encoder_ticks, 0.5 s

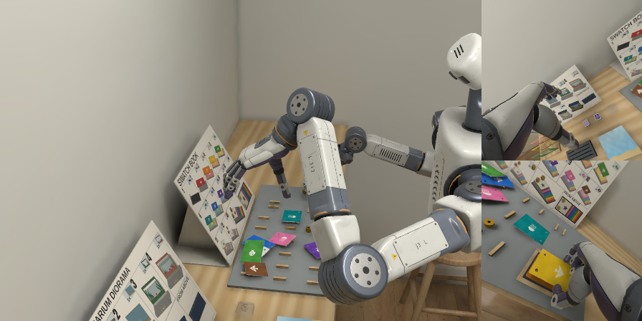R joints -17 42 24 115 49 -72 2, 425 -450 42, -2 5 -100, 100 -1 -2, 33, tips 15 14 110, 15 79 110, 7 45 62, -10 43 56, -22 42 51. L joints 81 45 -36 111 65 -115 46, 519 247 413, 0 0 -100, -100 0 0, 96, tips 15 12 123, 21 -106 124, 4 -106 125, -13 -107 122, -28 -104 102. Torso joints 697. Base. Camera 329 1364 1015, 18 -89 -42, -98 -19 -2
1853,2528,2327,3356,2611,1233,2070,33,15,14,110,15,79,110,7,45,62,-10,43,56,-22,42,51,2969,2565,1636,3315,2792,739,2566,96,15,12,123,21,-106,124,4,-106,125,-13,-107,122,-28,-104,102,697,0,0,2048

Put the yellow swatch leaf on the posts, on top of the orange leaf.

1850,2534,2311,3392,2545,1221,2100,18,16,21,109,16,73,109,7,45,62,-10,43,56,-21,42,52,2969,2565,1636,3315,2792,739,2566,96,15,12,123,21,-106,124,4,-106,125,-13,-107,122,-28,-104,102,697,0,0,2048
